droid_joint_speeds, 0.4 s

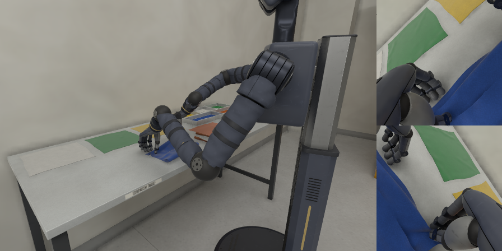R joints 80 34 -104 109 37 -61 78, 530 -70 841, 0 0 -100, 97 25 0, 0, tips 15 39 125, 20 51 126, 4 48 125, -13 47 122, -28 49 109. L joints 26 17 -30 101 21 -77 12, 560 102 815, 0 0 -100, -93 37 0, 29, tips 15 -25 124, 21 -69 125, 4 -68 125, -13 -69 122, -28 -71 109. Torso joints 681. Base. Camera 31 875 1211, 39 -87 -29, -91 -41 0

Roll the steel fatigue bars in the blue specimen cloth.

[0.00, 0.00, 0.00, 0.00, 0.00, 0.00, 0.00, 0.99, 0.000, 0.000, 0.000, 0.000, 0.000, 0.000, 0.000, 0.000, 0.000, 0.000, 0.000, 0.000, 0.000, 0.000, 0.000, -0.01, 0.01, 0.00, 0.02, 0.00, 0.00, 0.00, 0.84, 0.000, -0.009, 0.001, 0.000, 0.011, 0.000, 0.000, 0.014, 0.000, 0.000, 0.017, 0.000, 0.001, 0.014, 0.000, 0.000, 0.000, 0.000, 0.000]
